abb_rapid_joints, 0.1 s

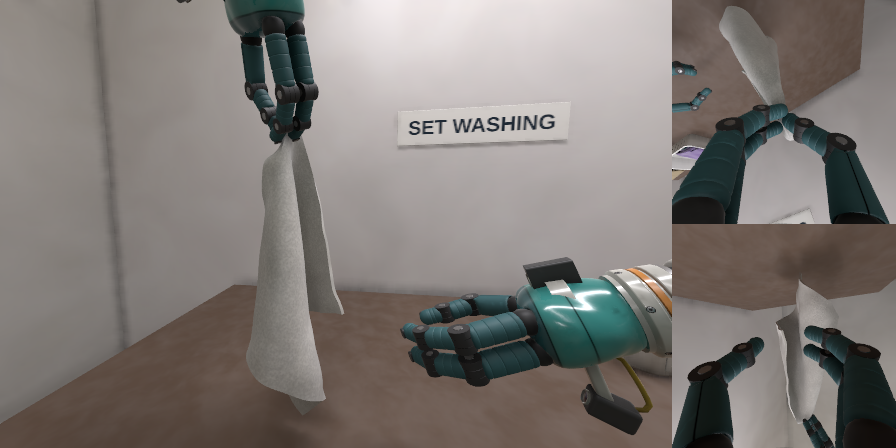R joints 72 72 -85 121 -9 -1 -4, 446 -54 170, 38 84 -38, -91 41 0, 44, tips 0 -31 146, 12 30 147, -12 30 147. L joints 151 59 -116 111 -72 64 125, 465 117 397, 49 4 -87, 51 80 32, 0, tips 0 7 143, 12 -4 145, -12 -8 146. Torso joints 485. Base. Head 8 5. Camera 199 13 306, 99 14 -9, 14 -99 0
T_ROB_R: MoveAbsJ [71.9,71.9,-85.2,120.9,-9.3,-1.5,-4.2], vmax, fine, tool0;
T_ROB_R: g_MoveTo 44.3;
T_ROB_R: Set_thumb [0.0,-31.2,145.8];
T_ROB_R: Set_index [11.5,30.4,147.1];
T_ROB_R: Set_middle [-11.5,29.9,147.1];
T_ROB_L: MoveAbsJ [150.5,59.1,-116.1,111.2,-72.0,64.2,125.4], vmax, fine, tool0;
T_ROB_L: g_MoveTo 0.0;
T_ROB_L: Set_thumb [0.0,6.7,143.4];
T_ROB_L: Set_index [11.5,-4.2,144.7];
T_ROB_L: Set_middle [-11.5,-8.2,146.0];
Set_torso [484.7];
Set_base [0.0,0.0,0.0];
Set_head [8.1,5.0];

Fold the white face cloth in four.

T_ROB_R: g_MoveTo 44.5;
T_ROB_R: Set_thumb [0.0,-30.8,146.0];
T_ROB_R: Set_index [11.5,30.2,147.1];
T_ROB_R: Set_middle [-11.5,29.6,147.0];
T_ROB_L: Set_thumb [0.0,3.4,142.1];
T_ROB_L: Set_index [11.5,-4.7,144.6];
T_ROB_L: Set_middle [-11.5,-3.6,144.2];
Set_base [0.0,-0.2,0.0];
Set_head [8.1,5.2];
